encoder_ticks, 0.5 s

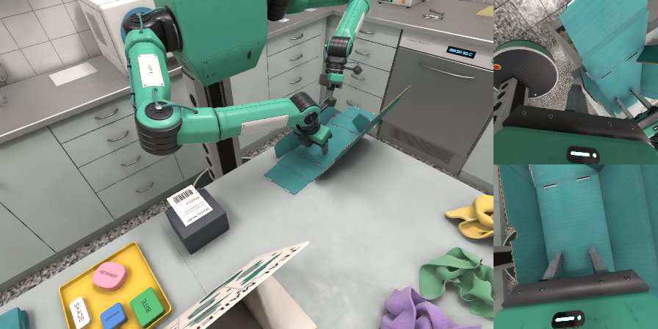R joints 79 20 -99 99 -93 56 -22, 504 77 18, -7 42 -91, 98 18 0, 50. L joints 58 82 -86 141 -115 50 -63, 366 256 31, 21 -39 -90, 78 -49 39, 0. Torso joints 652. Camera 997 -460 625, -64 35 -68, 55 83 -10
2949,2274,925,3179,991,2687,1794,50,2704,2978,1075,3649,745,2620,1328,0,652

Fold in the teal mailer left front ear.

2941,2269,918,3171,985,2684,1792,51,2715,2977,1084,3626,788,2628,1288,0,651
